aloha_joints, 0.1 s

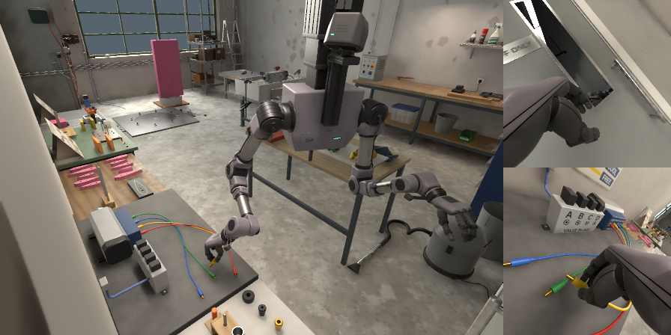R joints -28 20 102 -13 -94 130, 186 -486 63, 5 -3 -100, -52 -86 0, 8, tips 15 34 124, 21 58 126, 5 55 125, -12 42 56, -28 40 52. L joints 0 1 128 0 -50 0, 540 276 384, 66 2 -75, -75 1 -66, 38, tips 15 -21 125, 23 -73 125, 5 -73 125, -11 -40 66, -27 -38 59. Torso joints 638. Base. Camera 1057 -501 989, -86 17 -48, 19 98 1
[0.000, 0.020, 2.230, 0.000, -0.868, 0.001, 0.39, 0.015, -0.021, 0.125, 0.023, -0.073, 0.125, 0.005, -0.073, 0.125, -0.011, -0.040, 0.066, -0.027, -0.038, 0.059, -0.488, 0.356, 1.781, -0.218, -1.638, 2.274, 0.08, 0.015, 0.034, 0.124, 0.021, 0.058, 0.126, 0.005, 0.055, 0.125, -0.012, 0.042, 0.056, -0.028, 0.040, 0.052, 0.638, 0.000, 0.000, 0.000]

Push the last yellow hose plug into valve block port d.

[0.000, 0.014, 2.230, -0.002, -0.868, -0.003, 0.39, 0.015, -0.021, 0.125, 0.022, -0.073, 0.125, 0.005, -0.073, 0.125, -0.011, -0.040, 0.066, -0.027, -0.038, 0.059, -0.506, 0.402, 1.779, -0.162, -1.641, 2.322, 0.00, 0.017, 0.052, 0.118, 0.020, 0.047, 0.122, 0.005, 0.046, 0.121, -0.011, 0.041, 0.056, -0.027, 0.040, 0.051, 0.638, 0.000, 0.000, 0.000]
